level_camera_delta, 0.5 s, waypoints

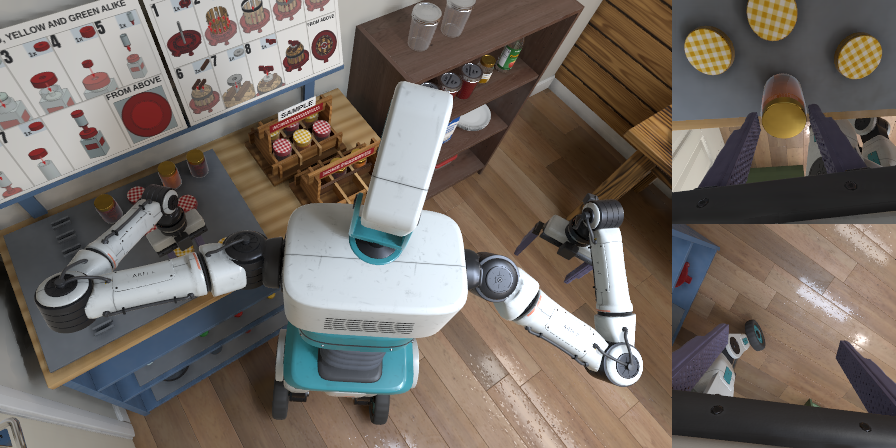R 620 1047 476, 0 100 0, 84 0 -54, 128. L -286 1142 483, 14 97 -18, 79 1 61, 58. Base. Camera 2054, 7 88 48, 100 -8 0

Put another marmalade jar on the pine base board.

R500501499500499500500 L500501501501499499497 B500500500
